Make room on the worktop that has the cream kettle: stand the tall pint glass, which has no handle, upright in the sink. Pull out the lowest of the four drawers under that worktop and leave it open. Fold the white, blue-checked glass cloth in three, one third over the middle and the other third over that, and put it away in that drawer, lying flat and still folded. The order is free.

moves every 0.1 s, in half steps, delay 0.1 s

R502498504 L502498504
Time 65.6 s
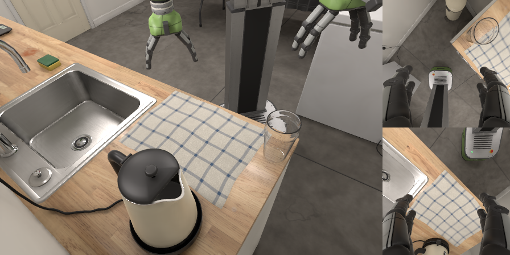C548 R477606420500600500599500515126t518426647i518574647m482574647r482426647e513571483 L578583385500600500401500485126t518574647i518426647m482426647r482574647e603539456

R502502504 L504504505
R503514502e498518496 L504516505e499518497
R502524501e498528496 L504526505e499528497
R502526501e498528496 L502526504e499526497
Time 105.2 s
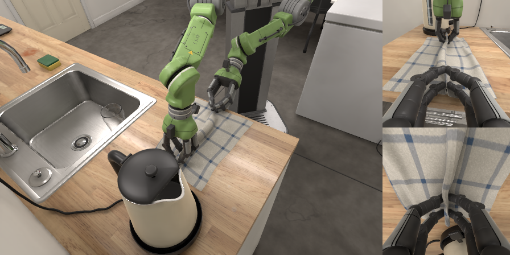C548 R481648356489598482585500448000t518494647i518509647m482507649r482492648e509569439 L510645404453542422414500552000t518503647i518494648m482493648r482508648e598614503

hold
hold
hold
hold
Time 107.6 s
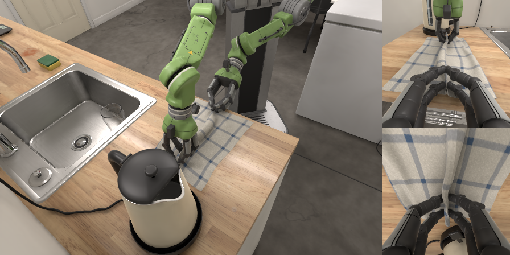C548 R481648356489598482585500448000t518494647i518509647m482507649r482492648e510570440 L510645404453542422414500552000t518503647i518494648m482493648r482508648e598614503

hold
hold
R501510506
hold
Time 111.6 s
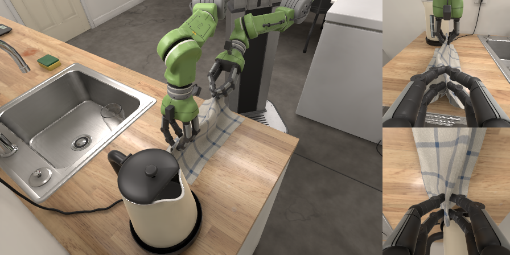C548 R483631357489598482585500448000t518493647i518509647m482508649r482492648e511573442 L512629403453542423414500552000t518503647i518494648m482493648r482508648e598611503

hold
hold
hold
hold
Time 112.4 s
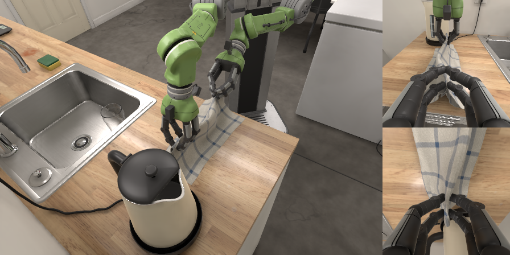C548 R483631357489598482585500448000t518493647i518509647m482508649r482492648e511573442 L512629403453542423414500552000t518503647i518494648m482493648r482508648e598611503

hold
R507474500498498496500 L506476499495500492500
R514452497495498492500 L512454496489500484500
R516436494494500491500t500516492i500477488m500474486r500525487 L516438494484500476500
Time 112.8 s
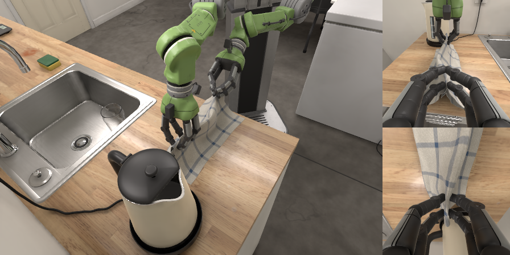C548 R484627355492598480586497449000t518493647i518509647m482508649r482492648e511572442 L512624402455542421415506552000t518503647i518494648m482493648r482508648e598610503

R517440496494502491500t500515493i500479490m500476488r500523488 L518440495484500476500
R515442495495500492500 L515446495487500480500
R513458499497500493500 L512462496491500485500
R507474500498500496500 L506476499494500491500
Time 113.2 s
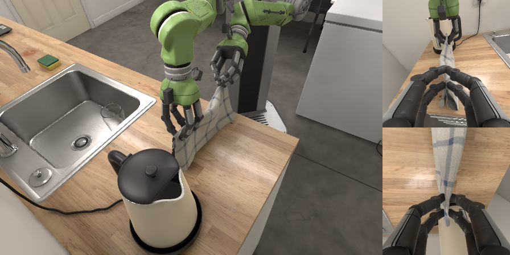C548 R487616354497597477585490449000t518493647i518510648m482508649r482492648e511568442 L516614401461541417417524551000t518503647i518494648m482493648r482508648e596607502

R503488502
hold
hold
hold
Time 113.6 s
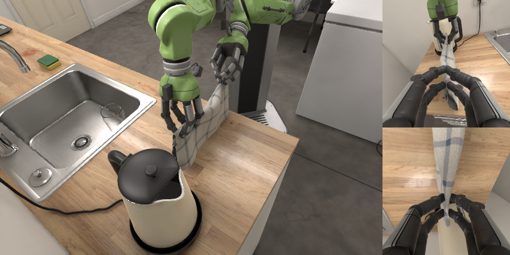C548 R487615354498597477585490449000t518494647i518510648m482508649r482492648e510567442 L516613401462541417417526550000t518503647i518494648m482493648r482508648e596607502

L503498502
R502498504
hold
hold
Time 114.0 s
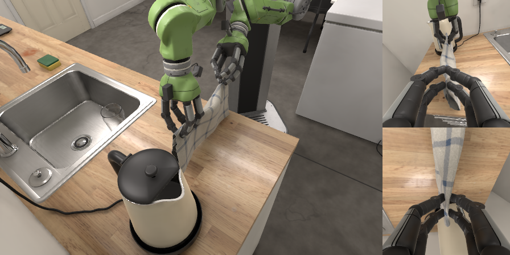C548 R487615354498597477585490449000t518494647i518510648m482508649r482492648e510567442 L516613401462541417417526550000t518503647i518494648m482493648r482508648e596607502

hold
hold
hold
hold
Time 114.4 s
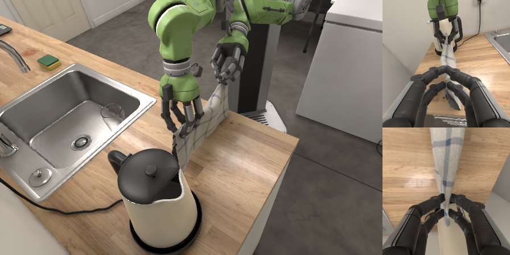C548 R487615354498597477585490449000t518494647i518510648m482508649r482492648e510567442 L516613401462541417417526550000t518503647i518494648m482493648r482508648e596607502

hold
hold
hold
hold
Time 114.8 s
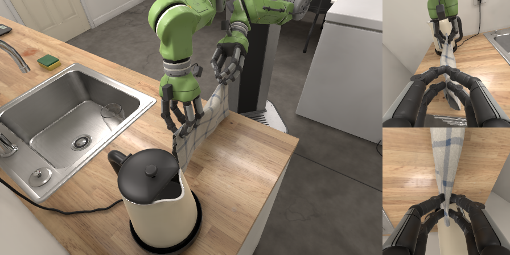C548 R487615354498597477585490449000t518494647i518510648m482508649r482492648e510567442 L516613401462541417417526550000t518503647i518494648m482493648r482508648e596607502

hold
hold
hold
hold
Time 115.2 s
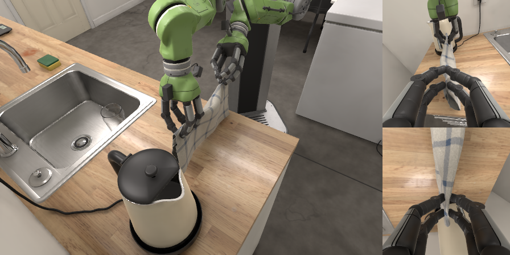C548 R487615354498597477585490449000t518494647i518510648m482508649r482492648e510567442 L516613401462541417417526550000t518503647i518494648m482493648r482508648e596607502

hold
hold
hold
hold
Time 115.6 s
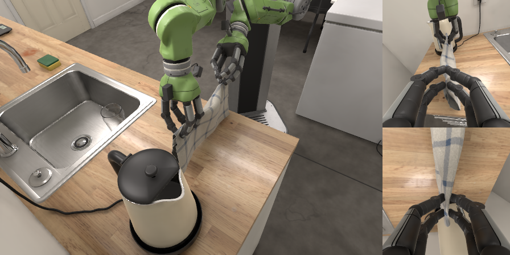C548 R487615354498597477585490449000t518494647i518510648m482508649r482492648e510567442 L516613401462541417417526550000t518503647i518494648m482493648r482508648e596607502

hold
hold
hold
hold
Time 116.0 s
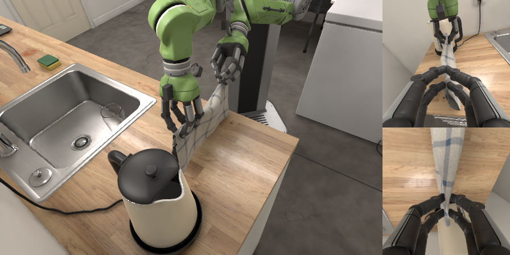C548 R487615354498597477585490449000t518494647i518510648m482508649r482492648e510567442 L516613401462541417417526550000t518503647i518494648m482493648r482508648e596607502

hold
hold
hold
hold
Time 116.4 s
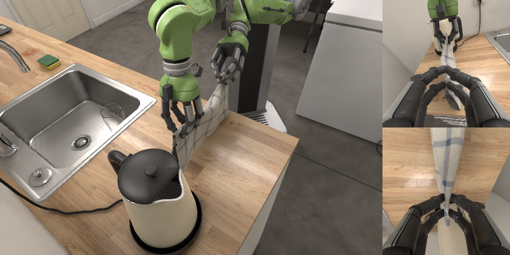C548 R487615354498597477585490449000t518494647i518510648m482508649r482492648e510567442 L516613401462541417417526550000t518503647i518494648m482493648r482508648e596607502

R479510515498500496500 L479512515495500492500
R457524527496500495500 L456524524491500487500
R444536533t500516492i500477488m500474486r500525487 L445536531493498489500
R445540531t500515493i500479489m500476487r500523488 L445540531
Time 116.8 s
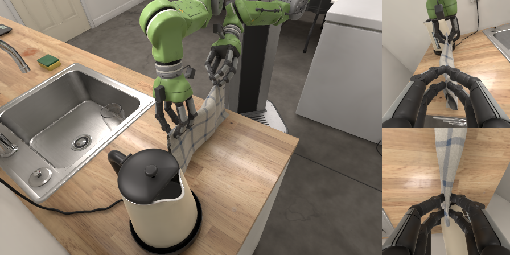C548 R480620357500597475585487449000t518494647i518510648m482508649r482492648e506572445 L508617404465540415419533549000t518503647i518494648m482493648r482508648e591606503

R450544530 L450546530499500502500
R456546529 L454546528501502506500
R458544528501500503500 L460544526503502507500
R461540528 L462538526505500508500
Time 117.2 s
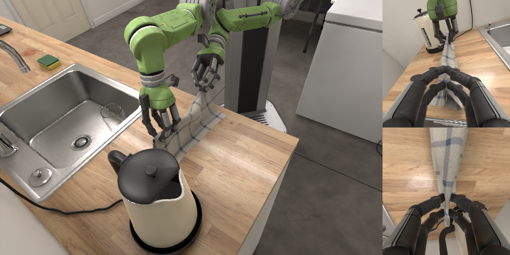C548 R469630363500597476585487449000t518494647i518510648m482508649r482492648e501577448 L498627409464540416418531549000t518503647i518494648m482493648r482508648e586605504

R462536526502500504500 L464536527506500509500
R464534527504502505500 L464534527507500511500
R465532525503500507500 L465536525509500513500
R467534526503500507500 L466534524509502513500
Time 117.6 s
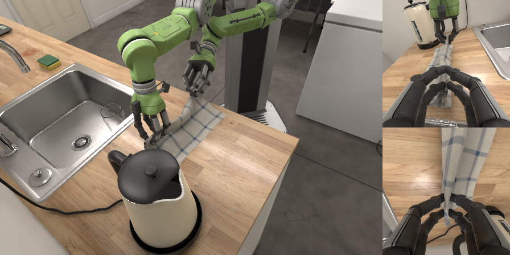C548 R461637367497597478585491449000t518494647i518510648m482508649r482492648e499580451 L490635414461541417416522550000t518503647i518494648m482493648r482508648e581604504

R471530524 L470528521507502511500
R475524520502500504500 L475524520505500510500
R486512515 L486514515
hold
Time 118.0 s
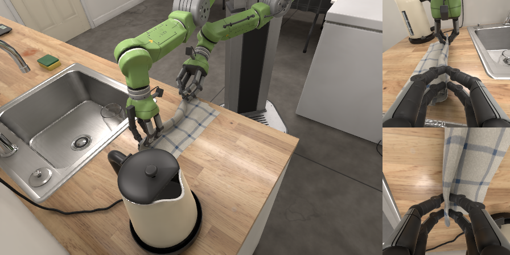C548 R455643371495598479586494449000t518494647i518510648m482508649r482492648e497581452 L484641418459541419415514551000t518503647i518494648m482493648r482508648e578603504

hold
hold
hold
hold
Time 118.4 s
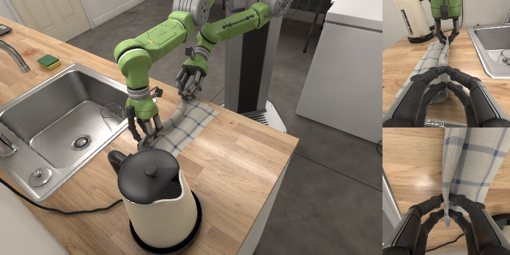C548 R455643371494598479585494448000t518494647i518510648m482508649r482492648e497582452 L484641418458541419415514551000t518503647i518494648m482493648r482508648e578603504

hold
Li500541471
Rt500511494i500482491m500480490r500519490 Lt500477485i500536476m500535477r500464476
Rt500499497i500495496m500495495r500505495 Lt500495494i500515489m500515490r500484489
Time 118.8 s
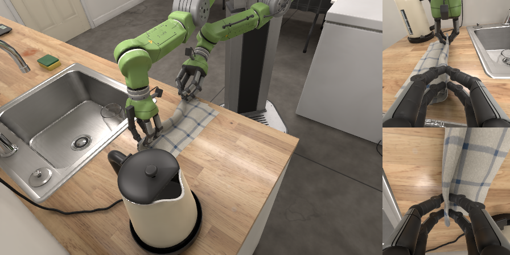C548 R455643371495598479585494448000t518494647i518510648m482508649r482492648e497581452 L484641418458541419415514551000t518503647i518494648m482493648r482508648e578603504

Rt500487499i500509499m500510498r500490498 Lt500514499i500491498m500492498r500507497
Rt500484500i500514500m500515499r500486499 Lt500516500i500483499m500484499r500515499
Rt500484501i500516501m500518500r500483500 Lt500516501m500482500r500517500
Rt500493500i500509500m500511500r500490500 Lt500510501r500513501
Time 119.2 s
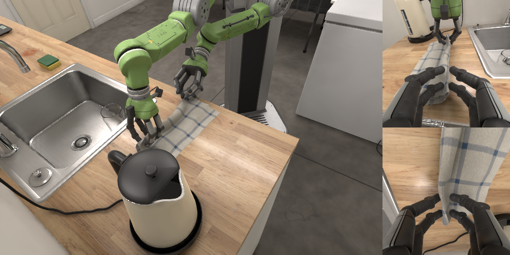C548 R455643371494598479585494448026t518479647i518520647m482519647r482480646e497582452 L484641418458541419415514551020t518518647i518482646m482481646r482519646e578603504

Rt500498500i500503500m500504500r500496500 Lm500495500r500505500
Rt500501500 Lr500500501
Ri500498500m500498500r500501500 Lm500501501r500499500
Rt500505499i500492498m500492498r500507499
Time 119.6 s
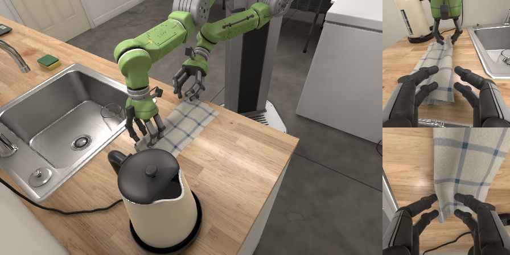C548 R455643371494598479585494448030t518477647i518523647m482523647r482476646e497582452 L484641418458541419415514551030t518523647i518477647m482476646r482524647e578603504

Rt500508498i500487496m500487496r500512497
Rt500506498i500491497m500491497r500509497 Lm500501500
Rt500503500i500497500m500497500r500503500
hold
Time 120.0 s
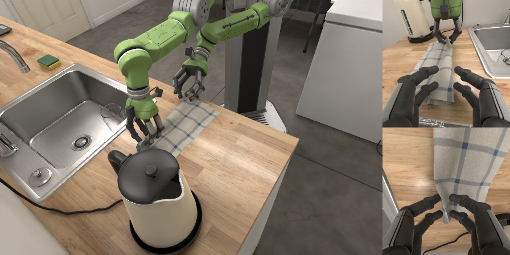C548 R455643371494598479585494448013t518484645i518513644m482513644r482486644e497582452 L484641418458541419415514551030t518523647i518477647m482477647r482523647e578603504

Rt500499501i500503502m500503502r500497502
Rt500500501i500501501m500501501r500499501
R498496506 L506488506t500504500i500496500m500497500r500503500
R485494516t500496501i500504501m500504501r500496501 L514462516t500505500i500495500m500495500r500505500
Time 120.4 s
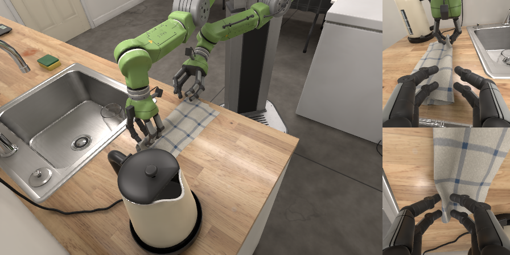C548 R455643371494598479585494448016t518483646i518515646m482516646r482484646e496581452 L484640418458541419415514551031t518523647i518477647m482477647r482523647e578603505

R474486526i500505501m500505501 L528448530
R473472528t500490500i500512501m500512501r500489501 L556468550
R479458525499502502500t500487500i500516500m500515500r500486500 L578498564500500500500
R496444521500508500500i500513500m500513500 L588514570
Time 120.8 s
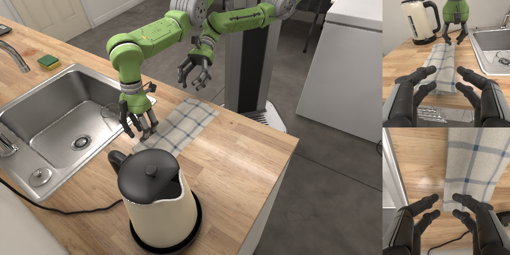C548 R449638375494598479585494448035t518474647i518525647m482525647r482475647e494582455 L494634427458542419415514551039t518528647i518472647m482472647r482528647e590611512

R513444520501514498500t500493500r500492500 L589518568
R523464519502524497500 L590524564
R531488522503532495500 L583526555501498503500
R537500524503536495500 L565526536508492510500
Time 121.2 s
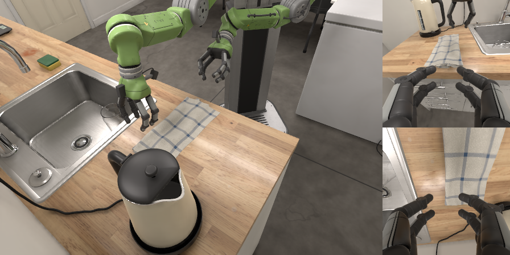C548 R453631380493598481576493435049t518467647i518532646m482533646r482467647e497584457 L512639440457542420415513551040t518528647i518472647m482472647r482528647e609619522

R539502525503536495500 L548524518513486517500
R539504525503536495500 L533522507516484524500
R537502524503536495500 L527520503517482525500
R539502525503536495500 L524518499519482526500
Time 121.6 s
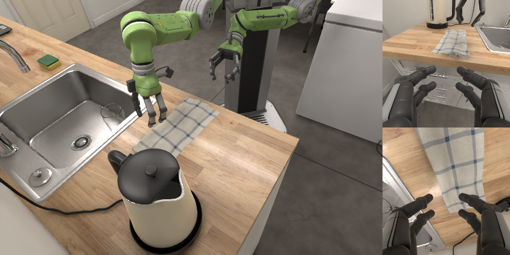C548 R461632384492598485555492417050t518467647i518532646m482533646r482467647e502590460 L520643442459544420410494543040t518528647i518472647m482472647r482528647e615622525

R539502525503536495500 L525520497519482526500
R539502525503536495500 L525520497519482526500
R539502525504536493500 L524520496519482526500
R539500525504536493500 L525522494518482528500
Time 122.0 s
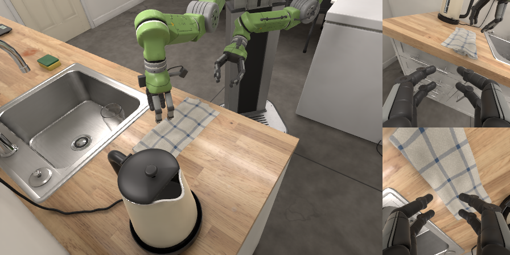C548 R469633389492599489531492405050t518467647i518532646m482533646r482467647e506594463 L525648441461547421409471528040t518528647i518472647m482472647r482528647e618623526

R539500525503536495500 L523522493518482528500
R539502525503536495500 L523522493519482526500
R539502525503536495500 L525522494519482526500
R539502525503534495500 L524520496517484525500
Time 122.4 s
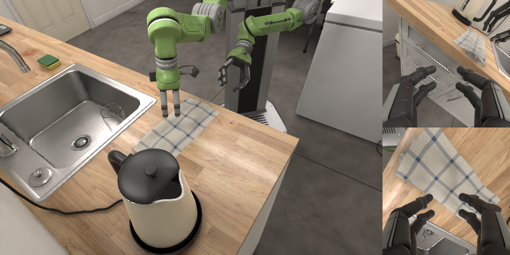C548 R476633394493599493505493400050t518467647i518532646m482533646r482467647e510597466 L529653440461550423414451511040t518528647i518472647m482472647r482528647e621624526

R536502525503534495500 L525520494517484525500
R536502525503536495500 L525520494519482526500
R539502525503536495500e516500515 L525522494519482526500e506504502
R539502525503536495500e517496518 L523522493518482528500e511508505
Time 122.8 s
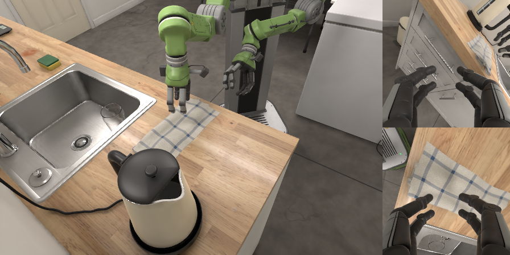C548 R484634399495600496479495402050t518467647i518532646m482533646r482467647e514599469 L534658438461553425424435493040t518528647i518472647m482472647r482528647e624625527

R539502525503536495500e514498516 L522520495518482528500
R537504524503536495500e514498516 L525522494519482526500
R534504521503534495500 L525520494519484526500
R528508520503532495500 L525522494518484528500
